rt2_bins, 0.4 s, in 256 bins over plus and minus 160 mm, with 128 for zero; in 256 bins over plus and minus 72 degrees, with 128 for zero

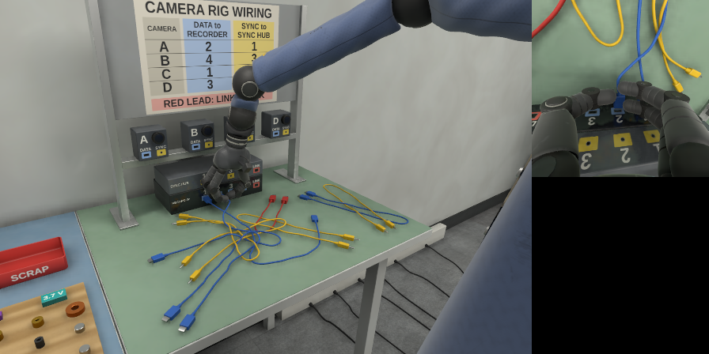R 937 -71 833, 15 16 -97, -4 99 16, 6, tips 0 -18 160, 15 5 160, -15 15 161. Base. Camera 63 336 1296, 78 -50 -38, -53 -85 2

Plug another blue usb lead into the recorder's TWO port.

0 134 128 126 128 128 128 255 128 128 128 128 128 128 128 128 128 128 128 128
